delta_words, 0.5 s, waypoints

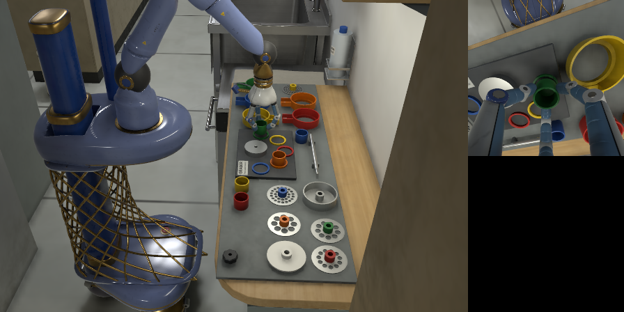R 93 819 1264, 0 100 0, 75 1 66, 36, tips 0 -26 146, 24 13 146, -22 13 146. Base. Camera 1742, 0 60 80, 100 0 0

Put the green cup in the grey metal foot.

R down 6 near 2 tipaway 0 close 15t500510496i487493495m514492494 B500500500
